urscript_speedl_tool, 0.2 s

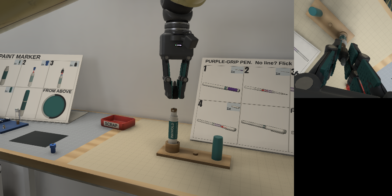R 75 91 618, 0 100 0, -100 0 -7, 18. Camera 269, 0 18 98, 100 -2 0

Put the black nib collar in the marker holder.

speedl(in_tool([0.001, -0.003, 0.002, 0.00, 0.00, 0.09]), a=5)
rq_move(254)
